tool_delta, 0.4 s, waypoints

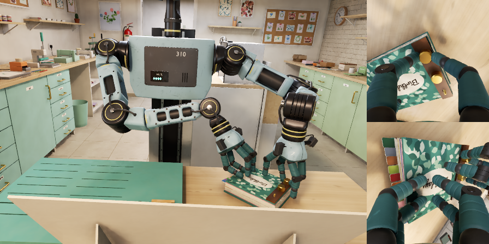R 206 387 668, 51 77 -39, 61 -64 -47, 7, tips 19 -9 129, 19 14 131, -19 14 131, -19 -9 129. L 302 384 617, -1 100 0, 38 0 -93, 14, tips 20 12 130, 19 -19 134, -19 -56 131, -19 56 131. Base. Camera 441, 1 33 94, 100 -4 0

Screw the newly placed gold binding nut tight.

R499498503500500500506t500494502i500499500m500500500r500496502 L499499500500500500522t500514500i500492500m500500500r500500500 B500500500
